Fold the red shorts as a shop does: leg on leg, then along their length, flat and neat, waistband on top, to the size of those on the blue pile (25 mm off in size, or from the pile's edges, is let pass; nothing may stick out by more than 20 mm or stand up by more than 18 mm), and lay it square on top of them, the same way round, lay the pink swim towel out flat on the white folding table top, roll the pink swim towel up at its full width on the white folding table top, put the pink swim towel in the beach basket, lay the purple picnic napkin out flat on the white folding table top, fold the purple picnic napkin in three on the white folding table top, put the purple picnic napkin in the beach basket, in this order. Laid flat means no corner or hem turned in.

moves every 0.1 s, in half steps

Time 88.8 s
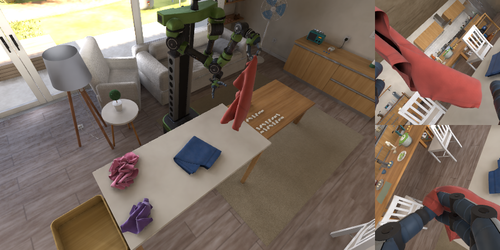C548 R618657544506557418419550530000t500495645i512505648m488503646e570715606 L584765591513486402442579481126t500575645i512426646m488427647e567772733

hold
hold
hold
hold
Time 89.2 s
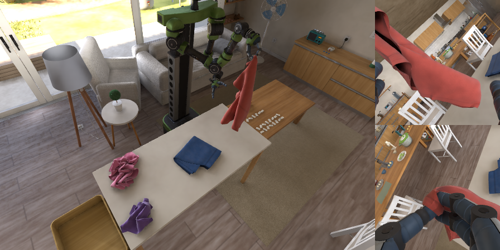C548 R618657544506557418419550530000t500495645i512505648m488503646e570715606 L584765591513486402442579481126t500575645i512426646m488427647e567772733

hold
hold
hold
hold
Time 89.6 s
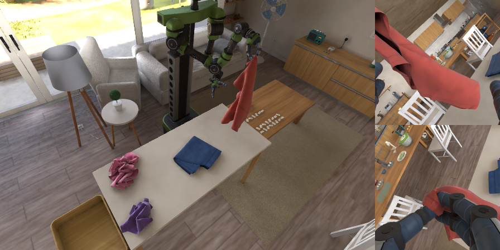C548 R618657544506557418419550530000t500495645i512505648m488503646e570715606 L584765591513486402442579481126t500575645i512426646m488427647e567772733

hold
hold
hold
hold
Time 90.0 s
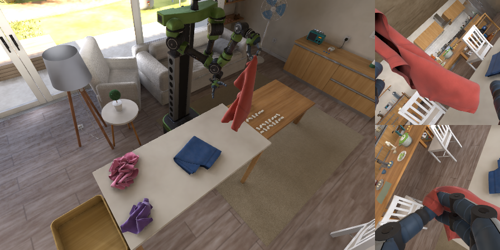C548 R618657544506557418419550530000t500495645i512505648m488503646e570715606 L584765591513486402442579481126t500575645i512426646m488427647e567772733

hold
hold
hold
hold
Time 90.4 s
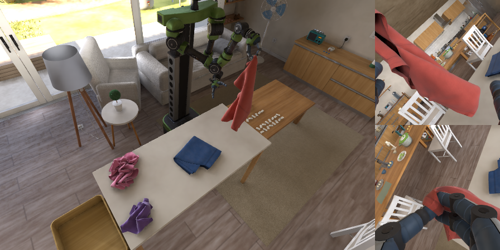C548 R618657544506557418419550530000t500495645i512505648m488503646e570715606 L584765591513486402442579481126t500575645i512426646m488427647e567772733

hold
hold
hold
hold
L518490496503502513500
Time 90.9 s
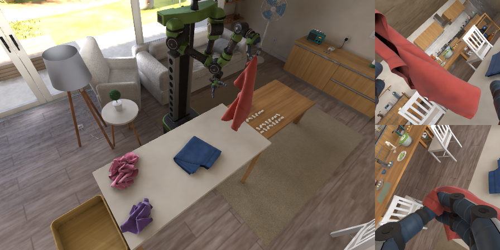C548 R618657544506557418419550530000t500495645i512505648m488503646e570715606 L584765591513486402442579481126t500575645i512426646m488427647e567772733

L535478493505506526500
L551466490506510536500
L555462489507512541500
L558460490507512541500
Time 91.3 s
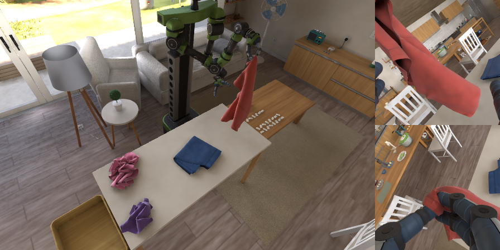C548 R618657544506557418419550530000t500495645i512505648m488503646e570715606 L590762590512491401431571485126t500575645i512426646m488427647e565774726

L558460490508512542500
L559460491508512542500
L559460491506512543500
L559460491505510542500
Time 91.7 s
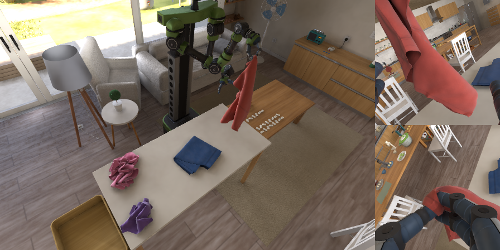C548 R618657543506557418419550530000t500495645i512505648m488503646e570715606 L601754588506498400414550494126t500575645i512426646m488427647e568776714

L559462491507510541500
L559460491507510541500
L559462491508512542500
L559460491507512541500
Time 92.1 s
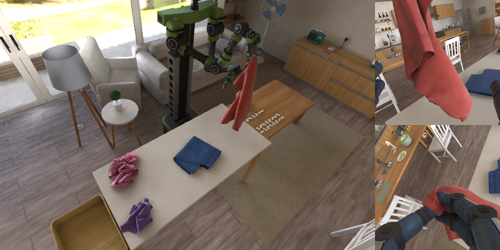C548 R618657544506557418419550530000t500495645i512505648m488503646e570715606 L610749587501502400405531500126t500575645i512426646m488427647e576777703

L557462491505510539500
L541472493504508528500
L522486498502504516500
hold
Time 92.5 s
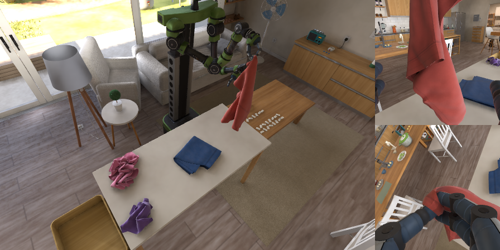C548 R618657543506557418419550530000t500495645i512505648m488503646e570715606 L618743585494505400401511507126t500575645i512426646m488427647e583776696

L498500501
hold
hold
hold
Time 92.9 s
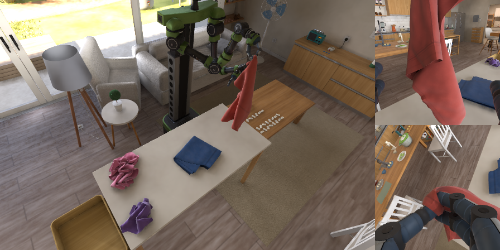C548 R617656544506557418419550530000t500495645i512505648m488503646e570715606 L618743586494505400401510507126t500575645i512426646m488427647e583776696

hold
hold
hold
hold
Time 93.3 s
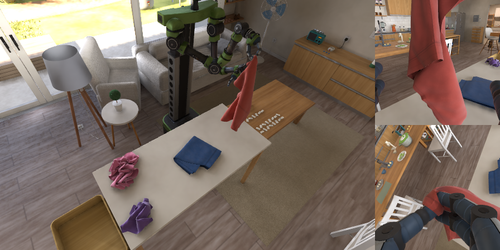C548 R618657544506557418419550530000t500495645i512505648m488503646e570715606 L619743585494505400401510507126t500575645i512426646m488427647e583776696

hold
L494498482500494500500t500495500i500506500m500505500
L491494463500486500500t500488500i500513500m500512500
L488490449500480500500t500488500i500512500m500512500
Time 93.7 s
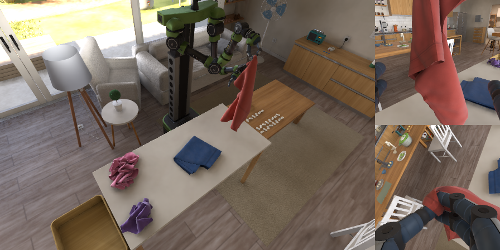C548 R618657544506557418419550530000t500495645i512505648m488503646e570715606 L618743583496505400401510504121t500570646i512432647m488432647e583776695

L487490444500478500500t500489500i500511500m500511500
L487490444500478500500t500489500i500512500m500511500
L488492443500478500500t500489500i500512500m500511500
L494494438t500489500i500512500m500511500
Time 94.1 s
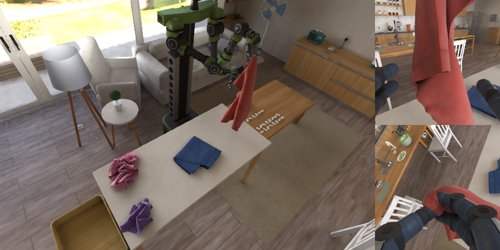C548 R618657544506557418419550530000t500495645i512505648m488503646e570715606 L617741574509505401401510492092t500556646i512447647m488446647e583775693

L501500433t500491500i500505500m500504500
L504504428t500496500i500504500m500504500
L505504429t500500499i500501500m500501500
L503502449t500494500i500507500m500507500
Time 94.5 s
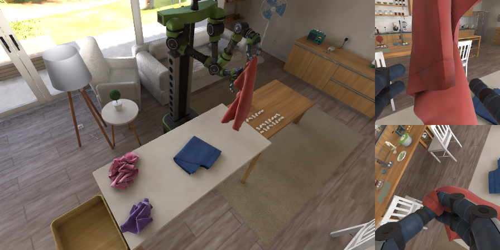C548 R618657544506557418419550530000t500495645i512505648m488503646e570715606 L618741564512505401401510488079t500548646i512453647m488451647e586774686

Lt500498500i500501500m500503500
Lt500492500i500506500m500505500
Lt500501500i500498500m500499500
hold
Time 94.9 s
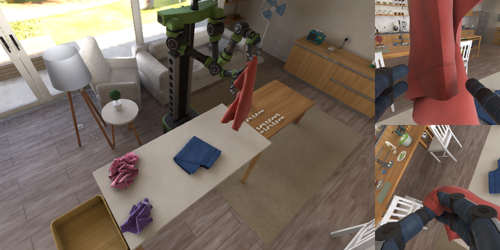C548 R617657544506557418419550530000t500495645i512505648m488503646e570715606 L618741559512505401401510488070t500543645i512457647m488456647e587773684

R497500502
hold
hold
hold
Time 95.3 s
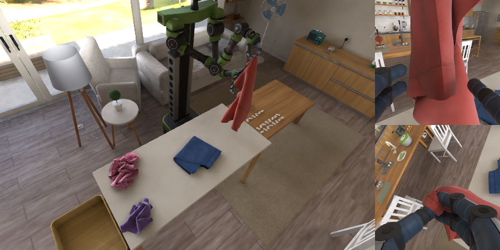C548 R618657544506557418419550530000t500495645i512505648m488503646e570715606 L618741559512505401401510488074t500546646i512455647m488455647e587773684

hold
Lt500498500i500502500m500502500
Lt500495500i500505500m500505500
hold
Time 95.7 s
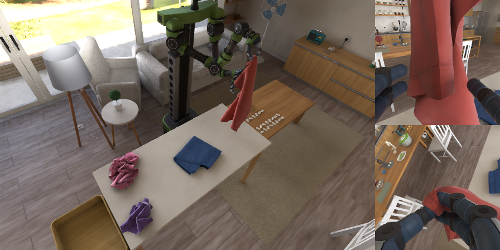C548 R618657544506557418419550530000t500495645i512505648m488503646e570715606 L618741559512505401401510488072t500545646i512456647m488456647e587773684

Lt500495500i500505500m500505500
Lt500495500i500505500m500505500
Lt500495500i500505500m500505500
Lt500495500i500505500m500505500
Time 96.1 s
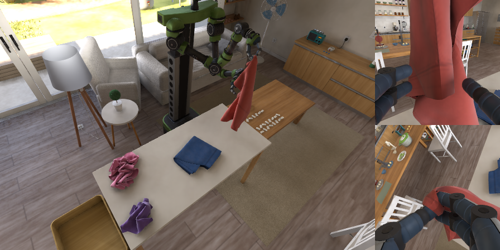C548 R618657544506557418419550530000t500495645i512505648m488503646e570715606 L618741559512505401401510488060t500539646i512462647m488462647e587773684

Lt500495500i500505500m500505500
Lt500495500i500505500m500505500
Lt500495500i500505500m500505500
Lt500495500i500505500m500505500
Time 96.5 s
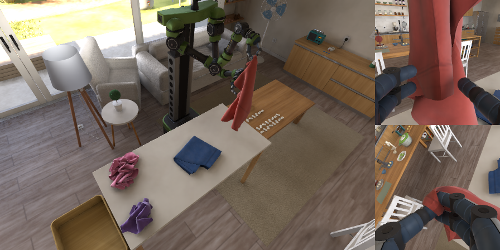C548 R618657544506557418419550530000t500495645i512505648m488503646e570715606 L618741559512505401401510488049t500533646i512467647m488467647e587773684

Lt500495500i500505500m500506500
Lt500495500i500505500m500506500
Lt500495500i500505500m500506500
Lt500495500i500505500m500506500
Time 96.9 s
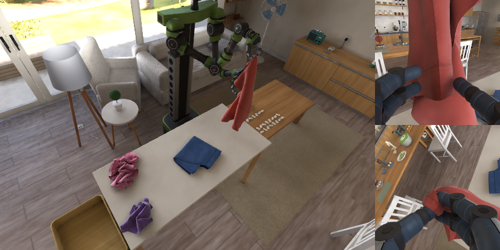C548 R618657544506557418419550530000t500495645i512505648m488503646e570715606 L618741559512505401401510488037t500527646i512473647m488474647e587773684

Lt500495500i500505500m500506500
Lt500495500i500505500m500506500
Lt500495500i500505500m500506500
Lt500495500i500505500m500506500
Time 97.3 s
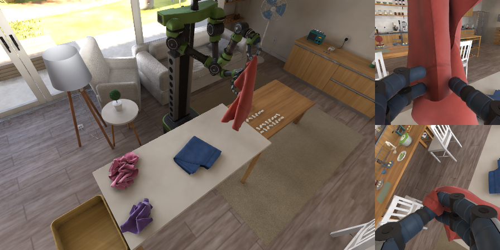C548 R618657544506557418419550530000t500495645i512505648m488503646e570715606 L618741559512505401401510488025t500522646i512478647m488480647e587773684

Lt500495500i500505500m500506500
Lt500495500i500505500m500506500
Lt500495500i500505500m500506500
Lt500495500i500505500m500506500
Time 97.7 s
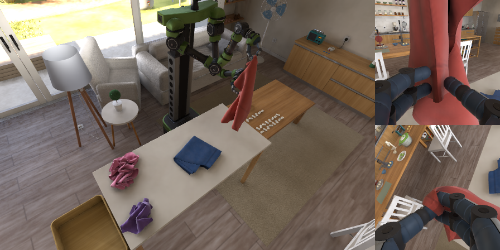C548 R618657544506557418419550530000t500495645i512505648m488503646e570715606 L618741559512505401401510488013t500516646i512484647m488487647e587773684

Lt500495500i500505500m500506500
Lt500495500i500506500m500506500
Lt500494500i500506500m500506500
Lt500494500i500506500m500507500
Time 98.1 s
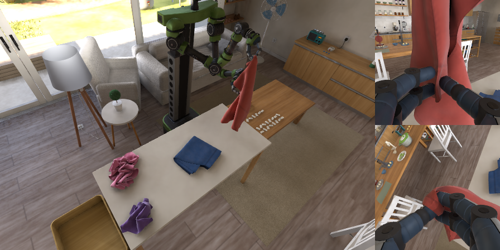C548 R618657544506557418419550530000t500495645i512505648m488503646e570715606 L618741559512505401401510488002t500510646i512490647m488493647e587773684

Lt500494500i500506500m500507499
Lt500493499i500506499
Lt500497499i500507499
Lt500493497i500505498m500507497
Lt500481490i500515493m500517492
Lt500469481i500523487m500526485
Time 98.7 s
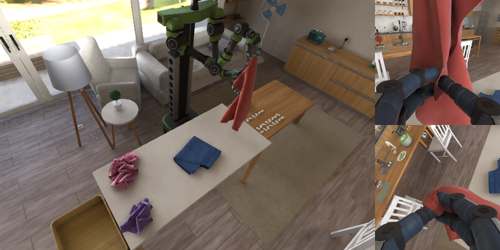C548 R618657544506557418419550530000t500495645i512505648m488503646e570715606 L618741559512505401401510488000t500509647i512493648m488494649e587773684

Lt500465476i500528484m500530482
Li500527484
hold
hold
hold
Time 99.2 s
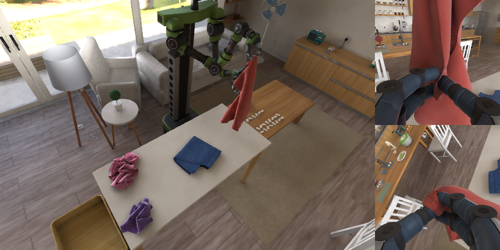C548 R618657544506557418419550530000t500495645i512505648m488503646e570715606 L618741559512505401401510488000t500508646i512494647m488495648e587773684

hold
R484504492500488497500 L499496506498500501500
R472510484500474497500 L503492510500500503500
R460512475502464496500 L507486515501502504500
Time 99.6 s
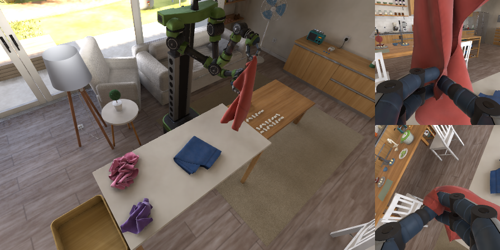C548 R617657543508557419418551528000t500495645i512505648m488503646e569716604 L619741560512505401401509488000t500508646i512494647m488495648e587773684

R458512472502460496500 L507484515501502504500
R456512471503460495500 L507484515501502504500
R458512472502460496500 L507484515501502504500
R459512474502458496500 L508484517501502504500
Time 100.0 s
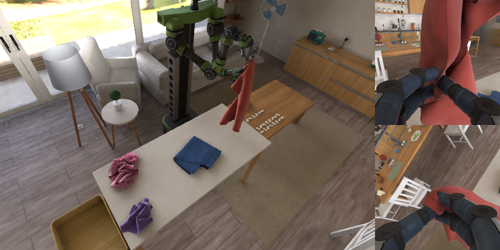C548 R611659538529558424415553508000t500495645i512505648m488503646e561721593 L620738562511506401401506489000t500508646i512494647m488495648e588773684

R459512474502458496500 L508482517501504504500
R456512473503458495500 L509484518502504506500
R458514472503458495500 L508484517
R458514472503458495500 L508484517502502506500
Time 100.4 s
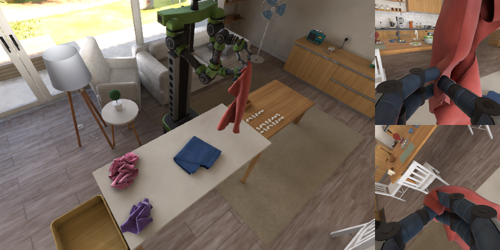C548 R605661533547558433417555489000t500495645i512505648m488503646e551724581 L622735565509507401400504491000t500508646i512494647m488495648e589773684

R461514473503458495500 L508484517499502506500
R461514473503458495500 L509484518499502506500
R461516473502460496500 L509482518501502507500
R458526472502464496500 L510468520505502516500
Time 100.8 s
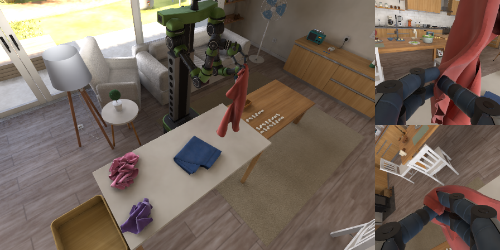C548 R600663529560558445422557474000t500495645i512505648m488503646e538726570 L623733567508508401400501492000t500508646i512494647m488495648e591772684

R456538473503470495500 L512452521511502527500
R457548475505474496500 L516438523513502536500
R459554477505476496500 L516434523515502539500
R461556477504476499500 L516432523514502540500
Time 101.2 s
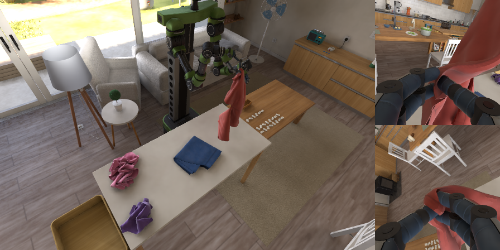C548 R593670524570557458429559461000t500495645i512505648m488503646e527731566 L626724570504516401402484493000t500508646i512494647m488495648e595771680

R459558477504476499500 L516432523514502540500
R459558477504476499500 L516432523514502540500
R457558475503476498500 L516432523514500540500
R457558475503476498500 L517432525515500539500
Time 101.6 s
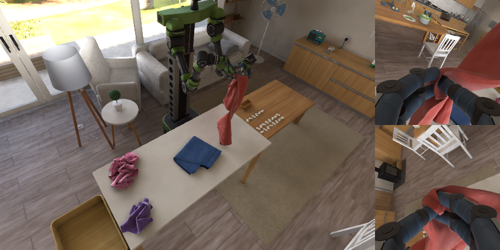C548 R586680520576558469435560454000t500495645i512505648m488503646e517736565 L628713573499524403407463492000t500508646i512494647m488495648e602767675

R457558475503476498500 L517432525514500540500
R457558475503476498500 L517432525514502540500
R461560480503478498500 L515430522514502540500
R475570494503480498500 L503424510517500538500
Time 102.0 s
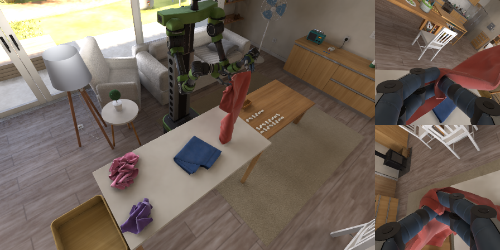C548 R580689516580557480443562447000t500495645i512505648m488503646e510740565 L631703577492532405418444488000t500507646i512495647m488495648e610762671

R491582515502484496500 L492416499522496534500
R504594528499486496500 L481408489522496531500
R509600534499486496500 L478404485524494530500
R513600536499486496500 L478404485522494528500
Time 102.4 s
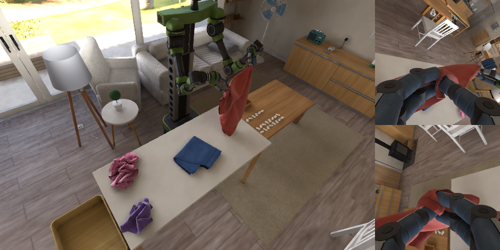C548 R579703519582555488449564442000t500495645i512505648m488503646e507748572 L629689575487541410429432479000t500507646i512495647m488495648e618753661

R513600536499486493500 L476404483522494528500
R511600537499488493500 L476406483522494528500
R510600535499488493500 L476404483524494530500
R511600537499488496500 L476404483524494530500
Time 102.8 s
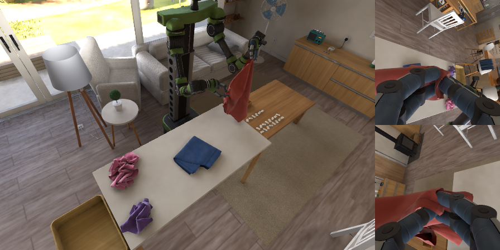C548 R582719524585552493455565439000t500495645i512505648m488503646e505757582 L626674572483551416442426467000t500507646i512495647m488495648e624739650

R512594534499488496500 L479410486522494528500
R508568527 L484434492513496520500
R504538515 L490464497507498512500
R501514507
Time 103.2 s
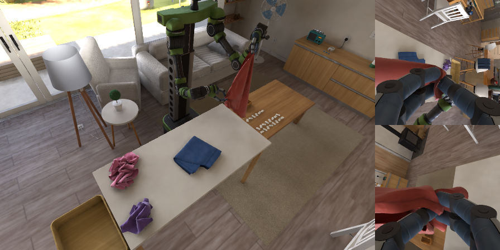C548 R583731528587550497460566436000t500495645i512505648m488503646e504762588 L623662570478557421452423458000t500507646i512495646m488495648e627727642

R501506504500498500500
hold
R500500503
hold
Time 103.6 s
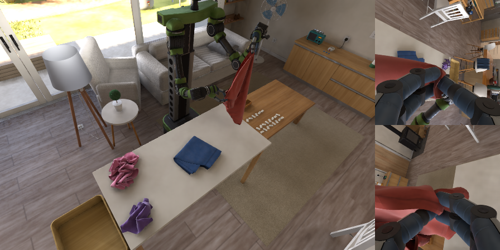C548 R583732529587550498460566436000t500495645i512505648m488503646e504762588 L623662570477557421453422458000t500507646i512495646m488495648e627727642

hold
Rt500528481i500475485m500478487
R500502503t500503500i500500499m500503502
Rt500461508i500540505m500541507
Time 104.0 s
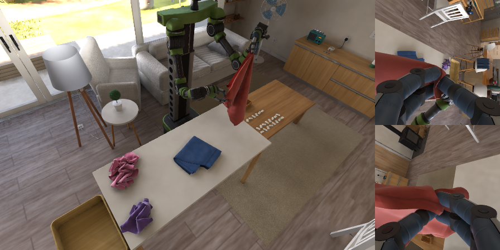C548 R583732528587550498460566436000t500495645i512506648m488504646e504762588 L623662570477557421453422458000t500507646i512495646m488495648e627727642

Rt500435503i500560501m500561503
Rt500434499i500558499m500565497
Rt500458493i500541493m500542493
Ri500520494m500520494
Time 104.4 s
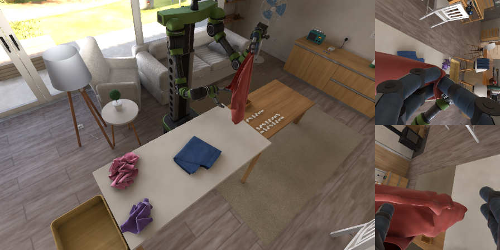C548 R583732528587550498460566436110t500435650i512561651m488563650e504762588 L623662570477557421453422458000t500507646i512495646m488495648e627727642

Ri500509497m500506498
hold
hold
hold
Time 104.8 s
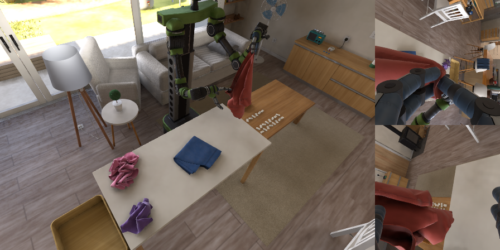C548 R583732528587550498460566436126t500425646i512574647m488574647e504762588 L623662570477557421453422458000t500507646i512495646m488495648e627727642

hold
hold
hold
hold
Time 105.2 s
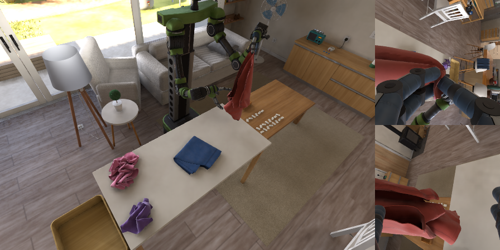C548 R583732528587550498460566436126t500425646i512574647m488574647e504762588 L623662570477557421453422458000t500507646i512495646m488495648e627727642

hold
R501500504
hold
hold
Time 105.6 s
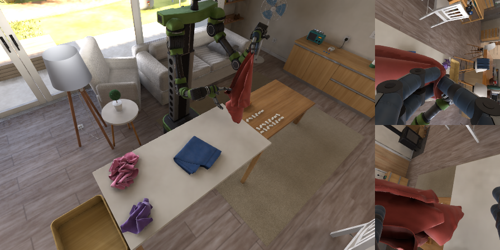C548 R584732529587550498460566436126t500425646i512574647m488574647e504762588 L623662570477557421453422458000t500507646i512495646m488495648e627727642

hold
hold
hold
R462494507505504493500 L498500504
